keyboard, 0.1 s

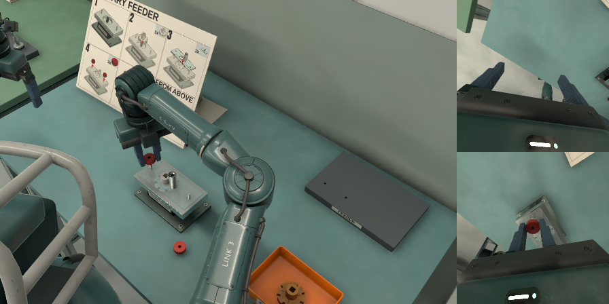R -176 768 685, 0 100 0, 89 0 45, 27. L -493 695 813, 0 100 0, 94 0 -35, 110. Base. Camera 874, 0 74 67, 100 0 0

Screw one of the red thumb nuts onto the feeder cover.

R> f2 x10
